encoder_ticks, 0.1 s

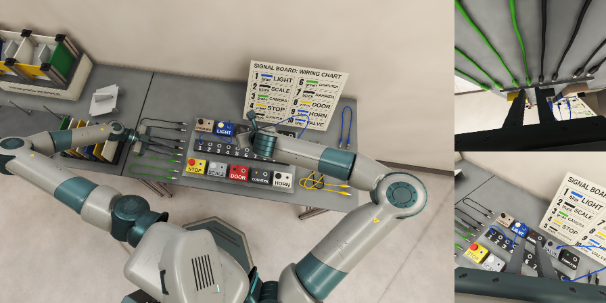R joints 117 18 -103 120 -102 56 -114, 549 90 270, 41 40 -82, 70 -71 0, 24. L joints 53 98 -90 119 -28 35 -103, 382 385 47, 29 -77 -57, 93 36 0, 24. Torso joints 713. Base. Camera 150 -52 1157, 30 17 -94, 50 -87 0
3378,2258,880,3417,883,2685,748,24,2647,3169,1019,3402,1732,2451,871,24,713,0,0,2048

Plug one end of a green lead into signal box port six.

3378,2258,880,3417,883,2685,748,24,2633,3141,996,3398,1740,2405,849,24,714,0,0,2048
